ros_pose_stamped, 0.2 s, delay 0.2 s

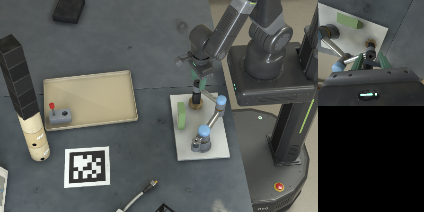R 327 87 907, 0 0 -100, 37 -93 0, 46. Base. Camera 616 1306 2353, -7 -61 -79, -99 10 1
pose: {position: {x: 0.3268, y: 0.0869, z: 0.9074}, orientation: {x: -0.982, y: -0.189, z: 0.000, w: 0.002}}
gripper: {position: 0.0460}
base: {forward: 0.0000, left: 0.0000, turn_left: 0.000}

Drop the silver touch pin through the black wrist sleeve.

pose: {position: {x: 0.3366, y: 0.0875, z: 0.9282}, orientation: {x: -0.982, y: -0.189, z: 0.000, w: 0.002}}
gripper: {position: 0.0360}
base: {forward: 0.0001, left: 0.0001, turn_left: 0.000}
